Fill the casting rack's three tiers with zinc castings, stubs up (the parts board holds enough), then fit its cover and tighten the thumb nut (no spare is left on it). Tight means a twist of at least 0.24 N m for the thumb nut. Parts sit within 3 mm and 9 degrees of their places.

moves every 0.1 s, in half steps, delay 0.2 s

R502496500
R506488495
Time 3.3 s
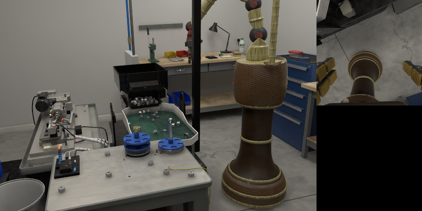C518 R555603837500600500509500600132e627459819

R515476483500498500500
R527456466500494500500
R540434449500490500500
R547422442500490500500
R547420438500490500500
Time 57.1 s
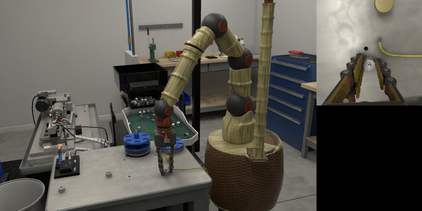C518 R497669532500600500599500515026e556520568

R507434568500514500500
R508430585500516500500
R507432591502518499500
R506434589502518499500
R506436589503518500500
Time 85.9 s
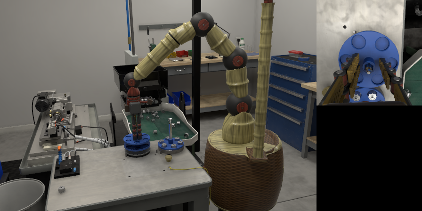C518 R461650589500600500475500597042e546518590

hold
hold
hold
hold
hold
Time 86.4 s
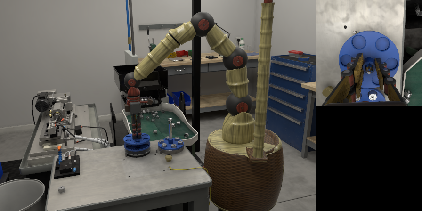C518 R461650588500600500475500597024e546518590

hold
hold
R501478502
R501456502
R502430503
R504416502
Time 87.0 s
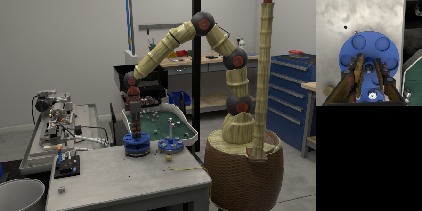C518 R461647588499600500475500597024e547518590

R507408502
R515414503500498497500
R542434508500496497500
R569458510500494500500
R585480512500492500500
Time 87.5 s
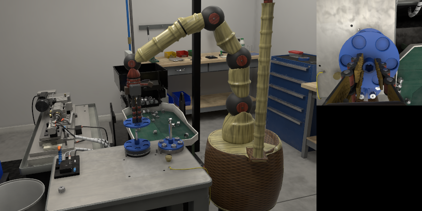C518 R463626589500600500474500597024e557512590

R591492513500490500500
R588500513499490498500
R588502513500490497500
R588502513500492497500
R588502513500492497500
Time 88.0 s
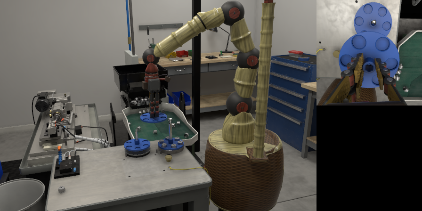C518 R486623592499600500466500594024e579508591

R571500511500492497500
R549500508
R524498504
R508498504
R501496502500500500500
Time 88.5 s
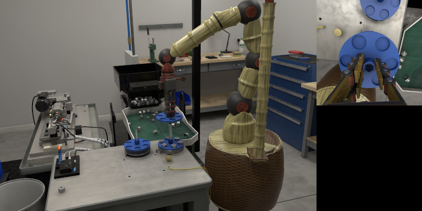C518 R504624595500600500461500592024e596507590

hold
R504498502
R504506502
R501516502
R501524502
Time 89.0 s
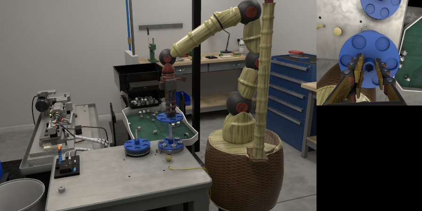C518 R504625595500600500461500592024e597507590

R501528502
R503536500
R504546502
R502556503
R501562502
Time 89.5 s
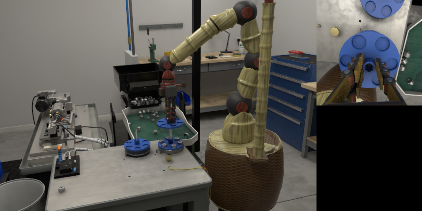C518 R504634595501600500461500592024e593508591

R501562502
R501556502
R503540500
R503524500500500500518
R503508500
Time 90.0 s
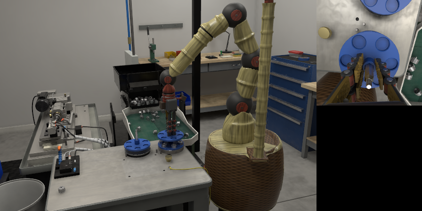C518 R504651595500600500461500592024e581510591

R501500502
hold
R504498502
R504498502
hold
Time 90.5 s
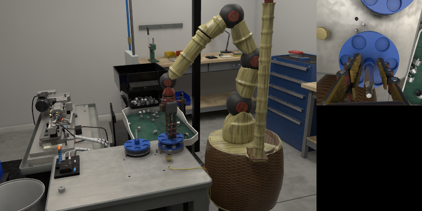C518 R504653595500600500461500592039e579511591

hold
R501478502498500501496
R501456502
R501426502
R501404502
R502392503
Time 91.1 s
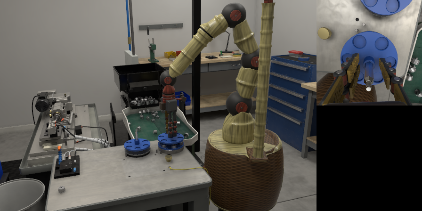C518 R504649595500600500461500592042e582510591

R502392509500498497500
R496400528500494497500
R491414550502490499500
R484446578500486500500
R482480597499482498500
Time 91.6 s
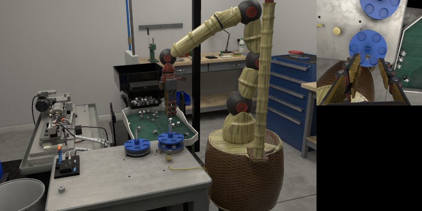C518 R504622597499600500459500591038e598507590

R483512606500482497500
R483528606503482500500
R484538603503482500500
R486542599503480500500
R483544599503480500500
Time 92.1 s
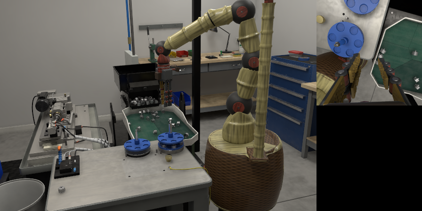C518 R498618621500600499445501584038e589507591

R484544601503482500500
R484544601503482500500
R483544599504482502500
R484544598504482502500
R484544598503482500500
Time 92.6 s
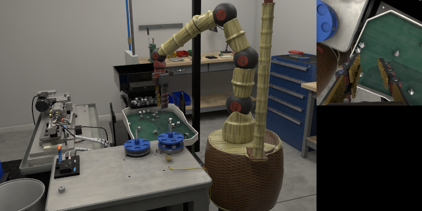C518 R493630648501600498432502573038e572510603

R484544598503482500500
R483546599503482500500
R484544598503480500500
R483544596502480503500
R483544596502482503500
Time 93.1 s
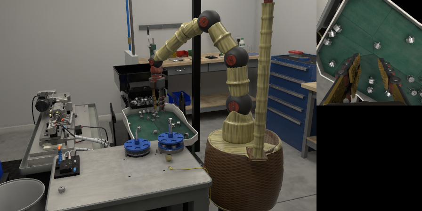C518 R488643675501600499420501560038e557518620

R483544596503482500500
R483544596503482500500
R483544596504482502500
R483544596504482502500
R485544595503482500500
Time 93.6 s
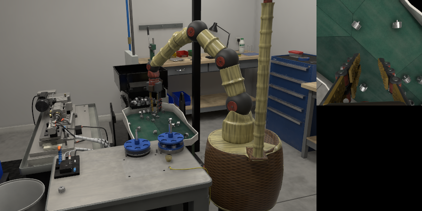C518 R483655702501600499411501546038e545531639

R486548589501482502500
R485548579502484503500
R493546550503490500500
R499538521
R500520503
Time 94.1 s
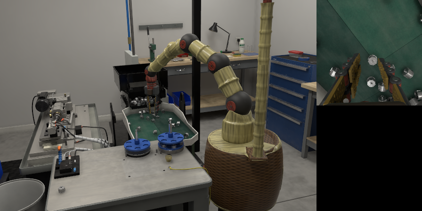C518 R478668727500600498405501531038e537548656

hold
hold
R502498499501500502500
R502500499
hold
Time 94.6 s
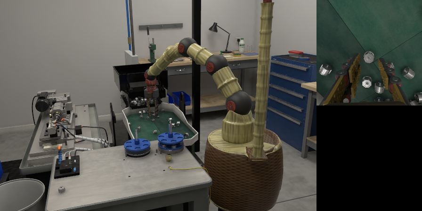C518 R477673730500600500404500529038e536552659

hold
hold
R502496496
R502496493
Re492502509
hold
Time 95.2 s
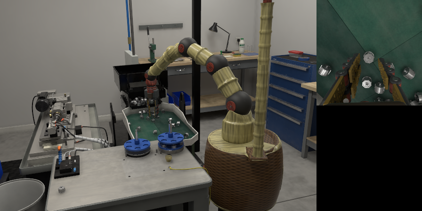C518 R477674730500600500404500529038e536552659

hold
hold
R502512499
R503528498
R503538498
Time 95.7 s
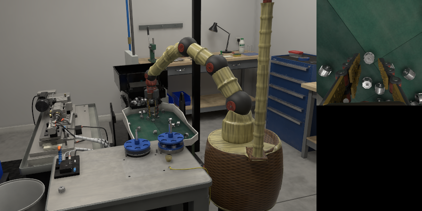C518 R477674729500600500404500529038e535551659

R502532499
R503518498
hold
hold
R500496497500500500462
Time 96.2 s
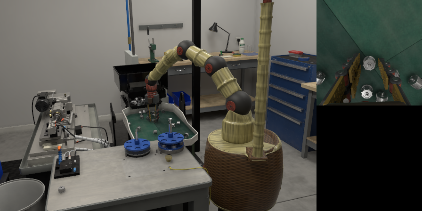C518 R477682729500600500404500529038e534555661

hold
hold
hold
hold
hold
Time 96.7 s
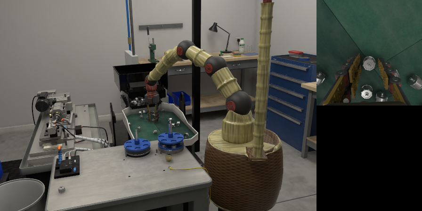C518 R477682729500600500404500529037e534556661

hold
hold
hold
hold
R502478496
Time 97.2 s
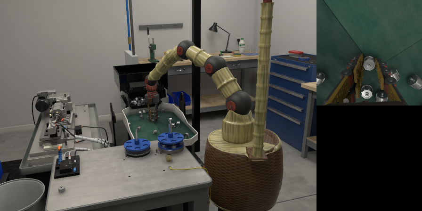C518 R477682729500600500404500529026e534556661

R504458489500498500500
R508440464501490502500
R514436433500484500500
R518444413500480500500
R520460401499476498500
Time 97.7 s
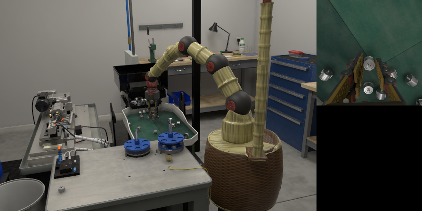C518 R478674724499600500403499524026e536550657

R521472396499474498500
R521474396499474498500
R522474395497474500500
R522472394497474500500
R521474396497474500500
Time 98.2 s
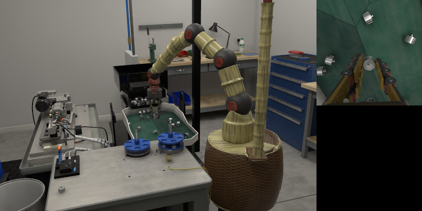C518 R484664697499600501400499502026e543533639

R519474394499474498500
R519474394499474498500
R521472396497474500500
R522474394497474500500
R522474394497474500500
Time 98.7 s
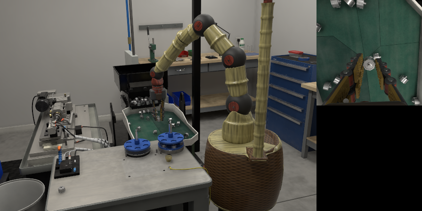C518 R489658669499600501403500477026e552521622

R521474396497474500500
R521474396497474500500
R521474396499474498500
R519474394499474498500
R518474395497474500500
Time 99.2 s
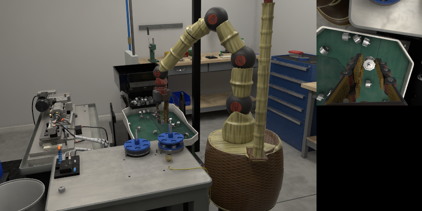C518 R495652640499600501411500454026e564514605

R519474397497474500500
R520480401496476498500
R517490411496478498500
R512508440496484501500
R507520470496492501500
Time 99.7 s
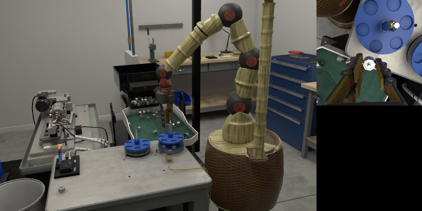C518 R500646613500600502424501435026e578510594

R504516489
hold
R501496502500500500500
hold
R501498502
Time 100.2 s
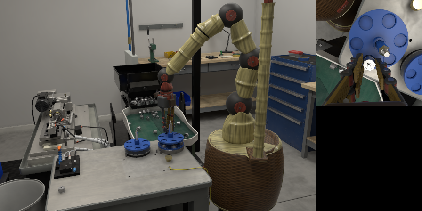C518 R501650606500600500428500430026e578510593

R501506502
R501516502
R501518502
R504516502500500500510
R504508502501500502509
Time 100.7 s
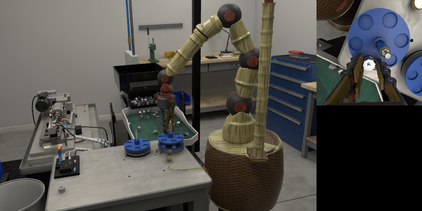C518 R501652606500600500428500430026e576511593

hold
hold
hold
hold
hold
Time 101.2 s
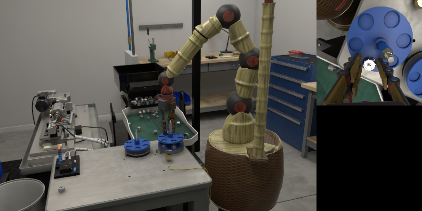C518 R501654606500600500428500430035e575511593

hold
R501480502
R500462507
R496456538500504500500
R495464572499508498500
R490486596500510500500
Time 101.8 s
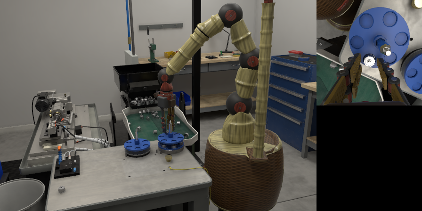C518 R501649608500600501428500430035e578510593

R489508607500510500503
R491516610500512500500
R491516610503512500500
R491516610503512500500
R490518609503512500500
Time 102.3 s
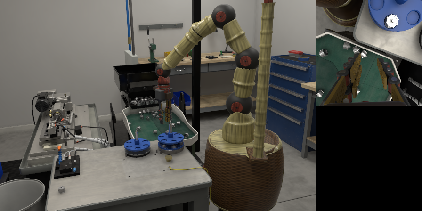C518 R498648635500600499421499438036e572511600

R490518609503512500500
R490518609503512500500
R490516609503512500500
R491518606504510499500
R491518606504512499500
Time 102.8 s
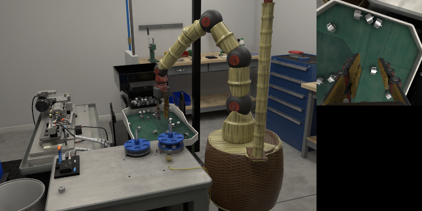C518 R494653664499600499415499447038e560517614

R489518607503512500500
R489516607503512500500
R489516607503512500500
R489516607503512500500
R491516606503510500500
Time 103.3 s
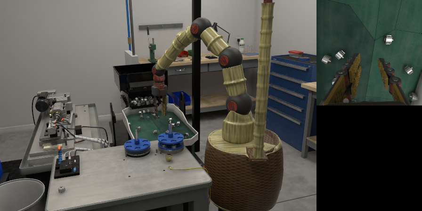C518 R491659694500600499410500457038e551526632

R489516607503510500500
R491518606503512500500
R489516607503512500500
R489518604503512500500
R489520600503512500500
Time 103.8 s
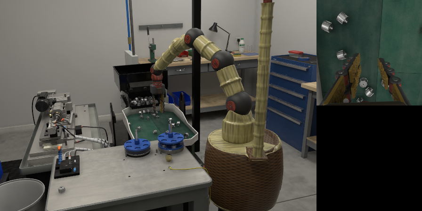C518 R488664724500600499406500467038e544539651

R490526591503510500500
R492532559504506502500
R498534524
R500518503
R502502496501500502500
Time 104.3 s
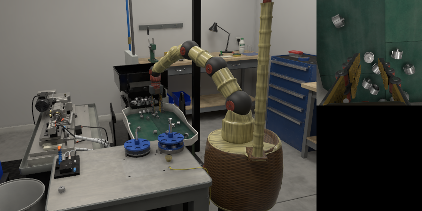C518 R485672746500600499403500475038e539557667

hold
hold
hold
hold
R502512499
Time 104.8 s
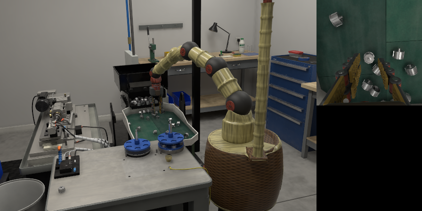C518 R485673746500600500403500475038e539558668

R502528499
R503538498
R503534498
R502518496
hold
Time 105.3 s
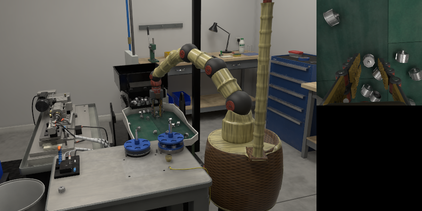C518 R485680746500600500403500475038e538561669

hold
R503496498500500500462
hold
hold
hold
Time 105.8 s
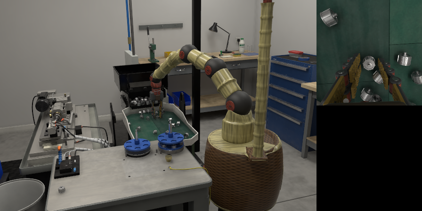C518 R485682746500600500403500475038e538562670

hold
hold
hold
hold
hold
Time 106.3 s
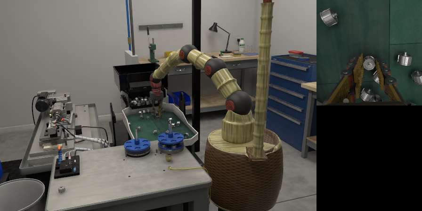C518 R485682746500600500403500475026e538563670

hold
R502478496
R503460488
R508442464
R514440433
R518446413
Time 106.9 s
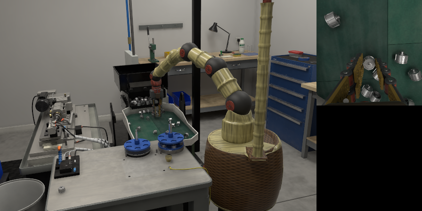C518 R485677744500600500403500475026e538560668

R521462403
R520474399
R520478399
R521478396
R521476396499498498500
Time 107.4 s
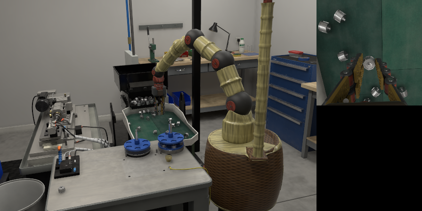C518 R490667720499600501403499475026e544540652

R521476396
R522478397
R522478397
R522478397
R519478397
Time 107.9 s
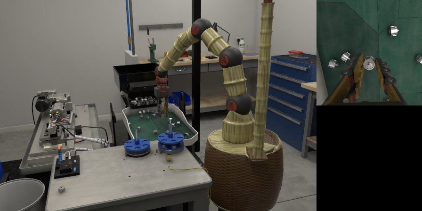C518 R496661693500600501403500474026e551527634

R519478397497498500500
R521478396
R522478397
R522478397
R519478397
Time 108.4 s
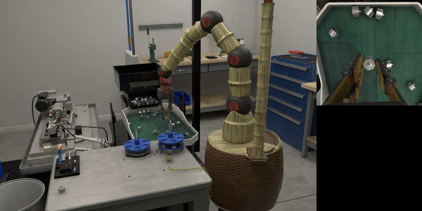C518 R501656665500600501404500473026e561518616

R519478397
R522478397
R522478397497498500500
R520476399
R519478400
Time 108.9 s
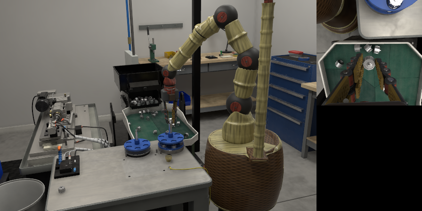C518 R507651637499600501404500473026e574512600

R519480400
R518486403
R517492411
R512508440
R507520470
